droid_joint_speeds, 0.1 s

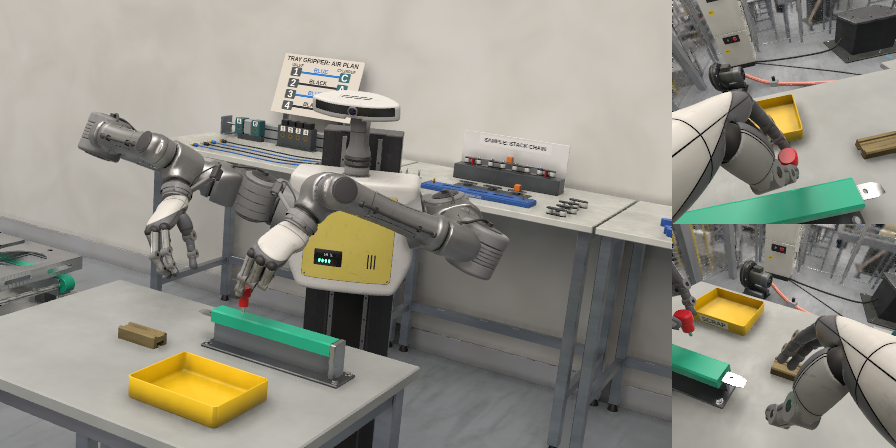R joints 88 102 -70 124 -97 60 -97, 524 -301 133, 17 38 -91, 91 -41 0, 55, tips 13 15 134, 26 86 136, 7 86 135, -11 44 71. L joints 89 29 -52 79 -109 71 -120, 646 -146 141, -11 -39 -91, -96 27 0, 10, tips 16 -33 134, 18 -69 136, 7 -49 67, -11 -47 60. Torso joints 548. Camera 2312 161 693, -97 -9 -24, -11 99 8

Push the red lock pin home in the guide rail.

[-0.09, 0.41, -0.02, 0.00, 0.28, -0.21, -0.43, 0.47, 0.000, 0.000, 0.000, 0.000, 0.000, 0.000, 0.000, 0.000, 0.000, 0.000, 0.000, 0.000, 0.06, -0.25, 0.02, 0.09, 0.02, 0.02, 0.03, 1.00, 0.000, 0.000, 0.000, 0.000, 0.000, 0.000, 0.000, 0.000, 0.000, 0.000, 0.000, 0.000, 0.001]
